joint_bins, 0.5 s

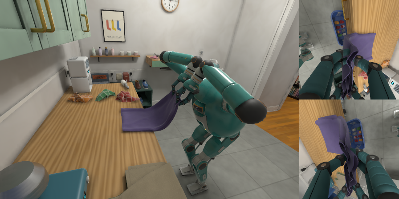R joints 148 39 -68 115 101 -102 -59, 373 34 1077, 47 -4 -88, -86 18 -47, 0, tips 0 -9 146, 12 7 148, -12 7 148. L joints 125 80 -47 135 -75 96 75, 397 149 1077, 45 -14 -88, 86 -18 47, 0, tips 0 10 146, 12 -5 148, -12 -4 147. Torso joints 373. Base. Camera 753 778 1433, -24 -86 -44, -97 25 3

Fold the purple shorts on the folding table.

126 133 132 134 130 129 123 0 128 128 128 128 128 128 128 128 128 134 124 128 131 133 131 144 0 128 128 128 128 128 128 128 128 128 128 128 128 128
